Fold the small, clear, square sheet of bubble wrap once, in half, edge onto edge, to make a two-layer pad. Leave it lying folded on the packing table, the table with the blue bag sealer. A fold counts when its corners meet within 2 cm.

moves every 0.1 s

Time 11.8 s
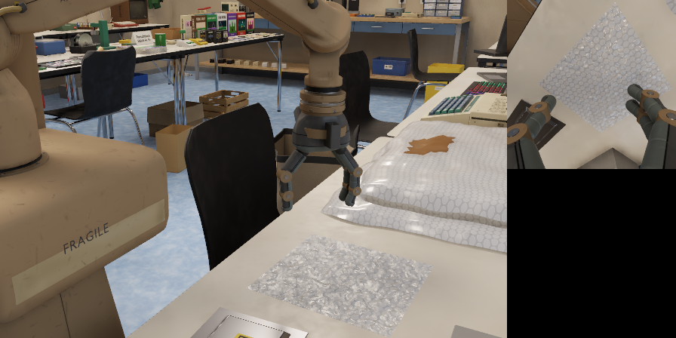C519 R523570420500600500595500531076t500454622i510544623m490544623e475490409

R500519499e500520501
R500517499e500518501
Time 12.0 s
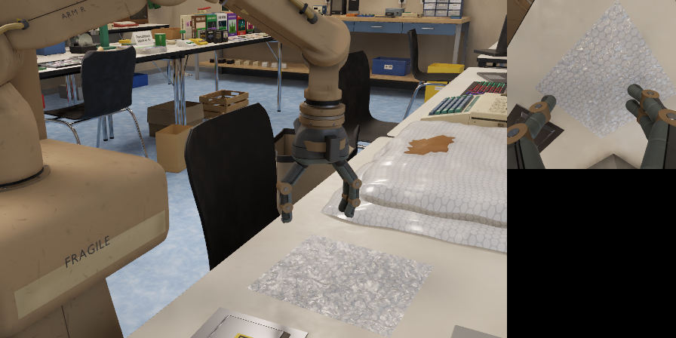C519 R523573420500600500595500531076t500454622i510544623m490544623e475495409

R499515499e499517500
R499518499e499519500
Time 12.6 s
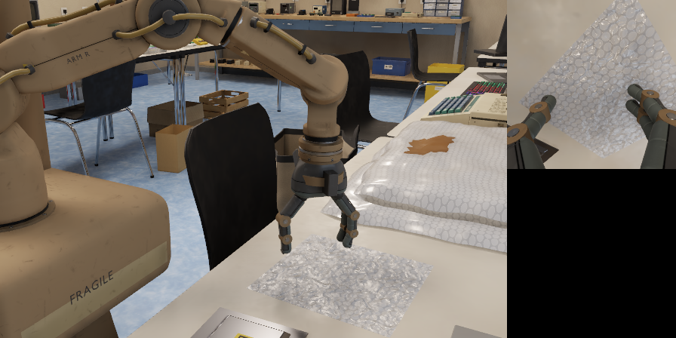C519 R523586420500600500595500531076t500454622i510544623m490544623e475507409

R499516499e499517500
R500513499e499517500
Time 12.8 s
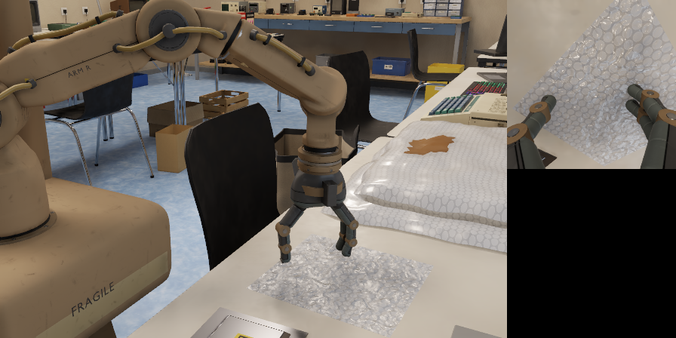C519 R523589420500600500595500531076t500454622i510544623m490544623e475510409

R500507499e499511500
hold
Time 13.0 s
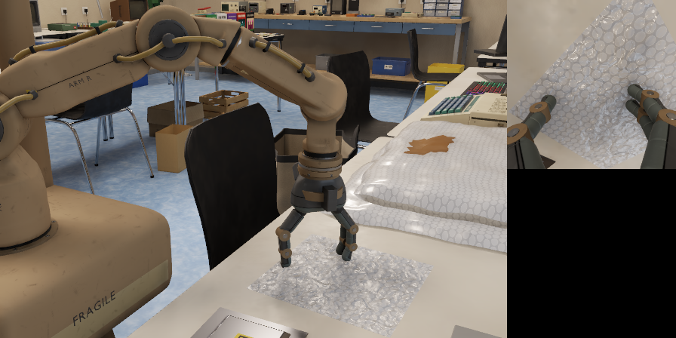C519 R523590420500600500595500531076t500454622i510544623m490544623e475513409

hold
hold
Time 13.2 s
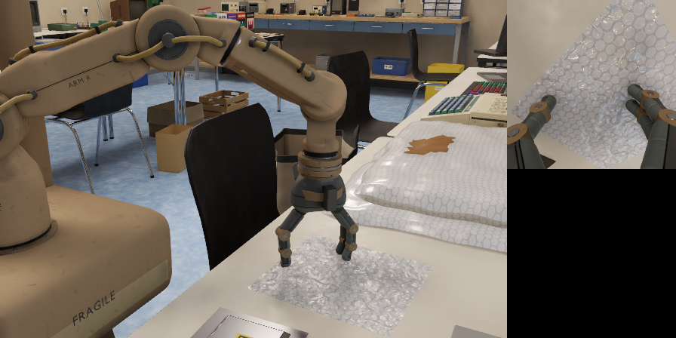C519 R523590420500600500595500531076t500454622i510544623m490544623e475513409

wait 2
R500502500
R500505500
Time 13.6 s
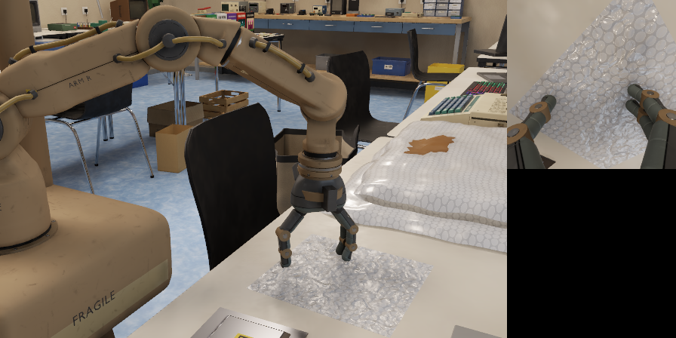C519 R523591420500600500595500531076t500454622i510544623m490544623e475513409

R499505499
R499504499
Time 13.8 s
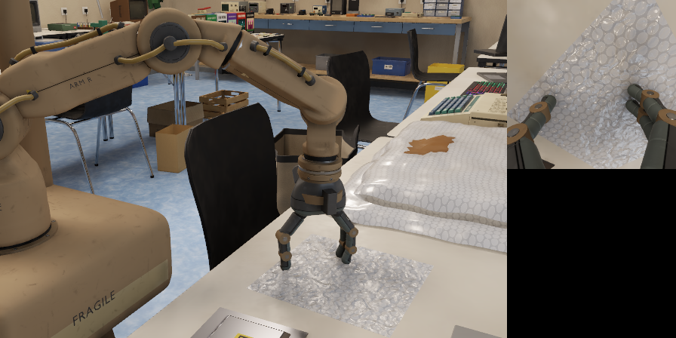C519 R523592420500600500595500531076t500454622i510544623m490544623e475514409

R500503499
R500503499
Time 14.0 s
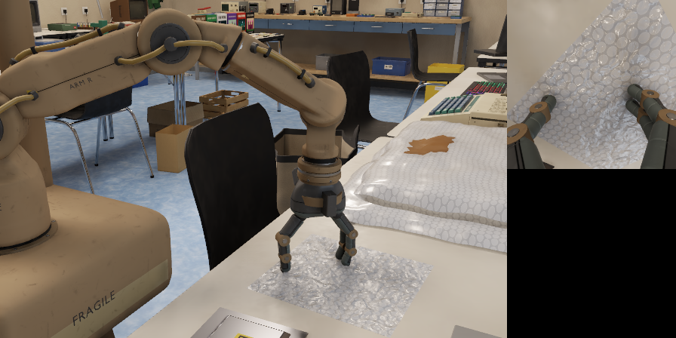C519 R523592420500600500595500531076t500454622i510544623m490544623e475514409

R500504499
R500500499500500500500
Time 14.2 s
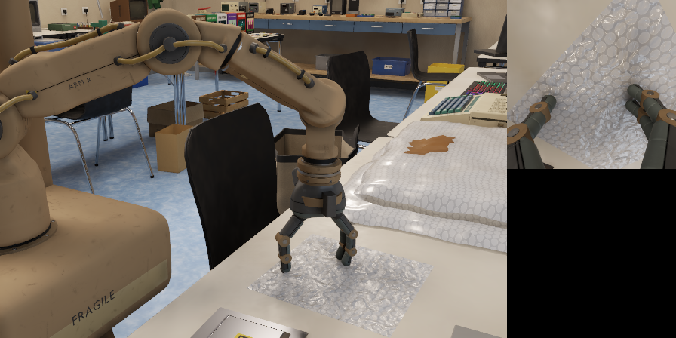C519 R523592420501600500595499531076t500454622i510544623m490544623e475514409

hold
hold
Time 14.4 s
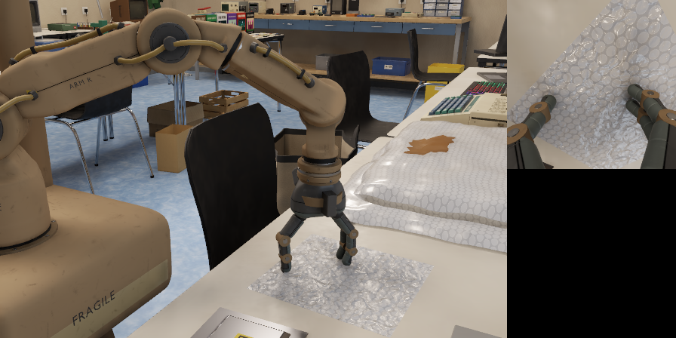C519 R523592420501600500595499531076t500454622i510545623m490545623e475514409

R499500499
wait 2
R490501504
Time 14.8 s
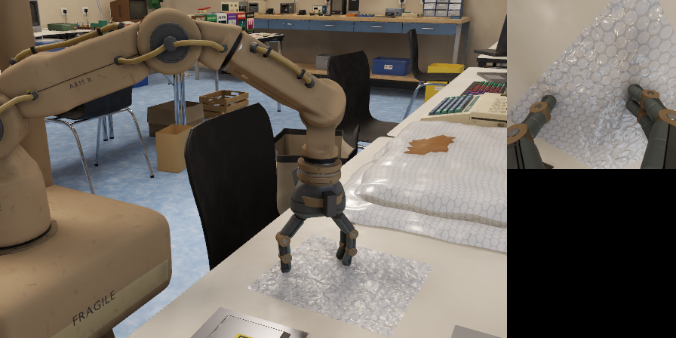C519 R523592420500600500595500531076t500454622i510545623m490545623e475514409

R480501509500499500500
R473501513500498500500i500500501m500500501
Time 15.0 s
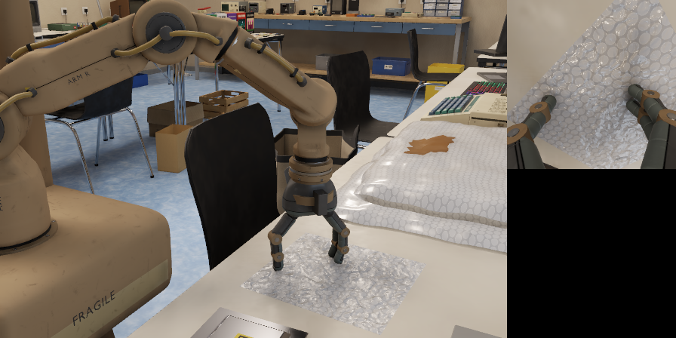C519 R519592422501600500595499531076t500454622i510545623m490545623e473510411

R470501515500498501500
R470501515500498501500
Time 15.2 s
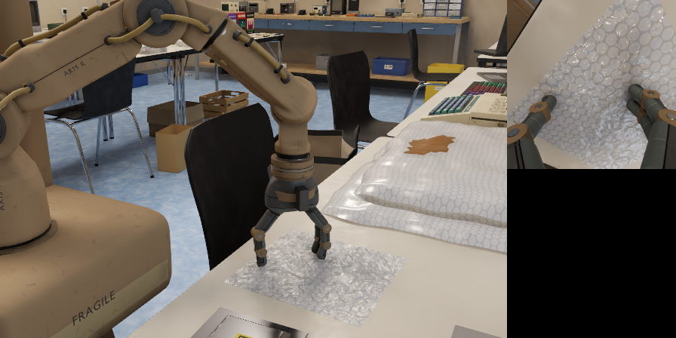C519 R514592424501600500595499533077t500454622i510545623m490545623e470505412

R472501514500498501500m500499500
R478501511500498501500t500502500i500499500m500499500
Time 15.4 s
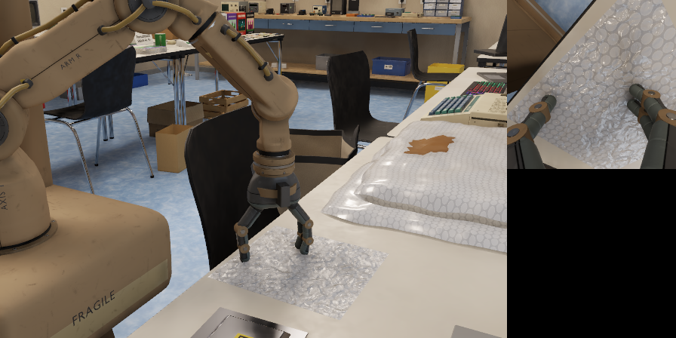C519 R507592429501600500594499534078t500454622i510546623m490546623e467502414

R484501507t500507500i500495500m500495500
R491499503t500512500i500491500m500492500
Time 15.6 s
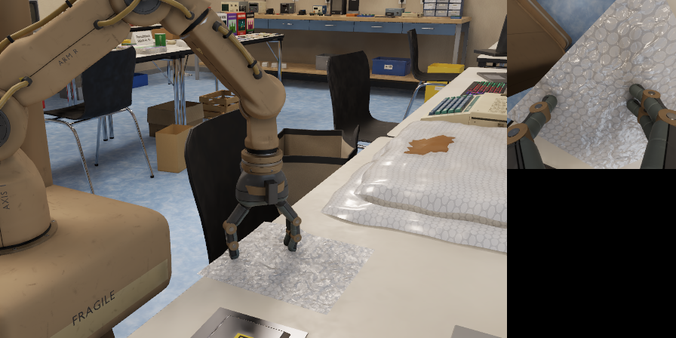C519 R503592430501600500594499535075t500456622i510546623m490545623e465500415

R495497502500500500500t500514500i500489501m500490501
R490496505497500495500t500508500i500493500m500493500
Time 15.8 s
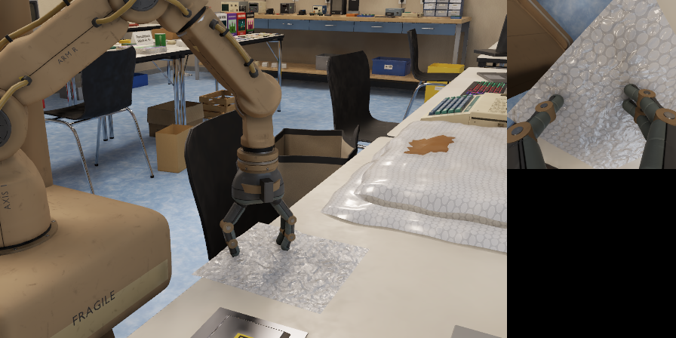C519 R502592431501600499594499535060t500465622i510539623m490539623e465499416

R482496508494500490500t500490500i500505500m500505500
R481496509493500487500
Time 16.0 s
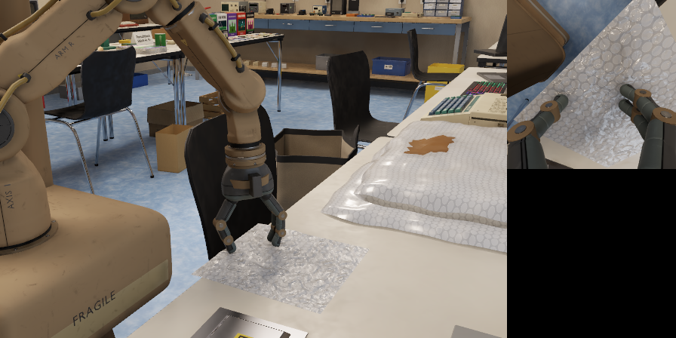C519 R499591433509599495593494536058t500465622i510537624m490537624e460496418

R485497507492501486500
R490499505492501485500
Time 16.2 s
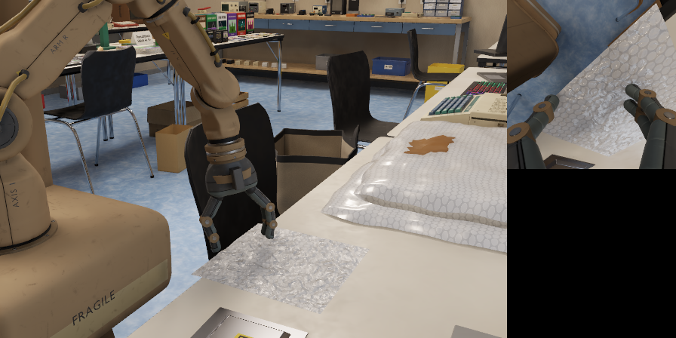C519 R495590434519597488592486536072t500456622i510543624m490543624e456494421

R494503503492501484500
R496507501491501484500
